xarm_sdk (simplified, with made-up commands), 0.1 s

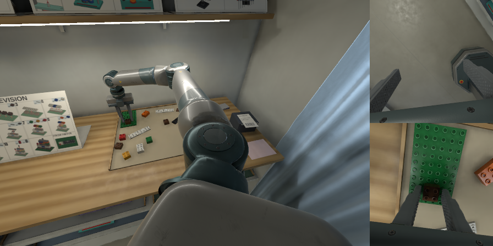R 613 -586 41, 1 1 -100, -83 -56 -1, 41. L 495 489 425, 0 0 -100, 0 -100 0, 128. Base. Head -72 41. Camera 80 -80 579, 22 -72 -66, -95 -30 0
right.set_servo_cartesian([612.9, -585.7, 41.1, -179.5, 0.0, -56.2])
right.set_gripper_position(274)
left.set_servo_cartesian([494.6, 489.1, 424.8, 180.0, 0.1, 0.0])
left.set_gripper_position(850)
base.move(0.0, 0.0, 0.0)
head.move(-72.4, 41.3)

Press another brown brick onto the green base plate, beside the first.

right.set_servo_cartesian([586.7, -594.6, 70.3, -179.6, 0.1, -55.5])
left.set_servo_cartesian([495.0, 489.2, 424.4, 180.0, 0.1, 0.0])
